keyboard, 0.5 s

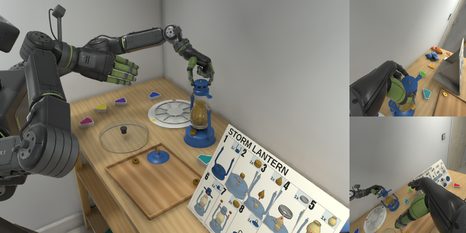R -173 418 940, 28 60 75, 94 -1 -34, 96, tips 15 -12 123, 21 106 124, 4 106 125, -13 107 122, -28 104 102. L 85 616 1229, 0 75 -66, -100 0 1, 30, tips 14 -16 124, 15 -76 125, 6 -45 63, -10 -43 56, -22 -41 51. Base. Camera 870, -1 53 85, 100 2 0

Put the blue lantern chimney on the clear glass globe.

R> w3 L> f1 w3 x15
